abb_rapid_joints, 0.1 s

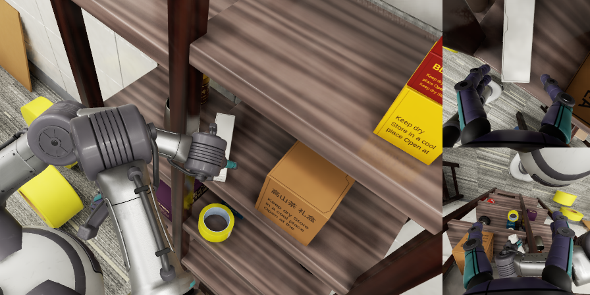R joints 166 25 73 87 -22 -111 -43, 173 -88 242, 0 0 -100, -31 95 0, 83, tips 0 -50 96, 8 49 97, -8 49 97. L joints 130 -16 55 60 118 73 7, 416 -47 50, 46 17 -87, 52 -85 11, 63, tips 0 37 96, 8 -37 97, -8 -37 97. Torso joints 494. Camera 67 -277 705, 49 31 -82, 65 -75 10
T_ROB_R: MoveAbsJ [166.3,25.0,73.1,87.2,-21.9,-111.4,-42.7], vmax, fine, tool0;
T_ROB_R: g_MoveTo 83.2;
T_ROB_R: Set_thumb [0.0,-49.8,96.1];
T_ROB_R: Set_index [7.6,49.0,96.9];
T_ROB_R: Set_middle [-7.6,49.0,96.9];
T_ROB_L: MoveAbsJ [129.6,-15.5,54.6,60.0,117.9,73.3,6.7], vmax, fine, tool0;
T_ROB_L: g_MoveTo 62.6;
T_ROB_L: Set_thumb [0.0,37.1,95.9];
T_ROB_L: Set_index [7.6,-36.8,96.7];
T_ROB_L: Set_middle [-7.6,-36.8,96.7];
Set_torso [494.0];

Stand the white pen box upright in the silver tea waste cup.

T_ROB_L: MoveAbsJ [129.0,-15.6,54.3,59.7,117.5,72.9,6.5], vmax, fine, tool0;
T_ROB_L: g_MoveTo 62.9;
T_ROB_L: Set_thumb [0.0,37.3,95.9];
T_ROB_L: Set_index [7.6,-37.1,96.5];
T_ROB_L: Set_middle [-7.6,-37.1,96.5];
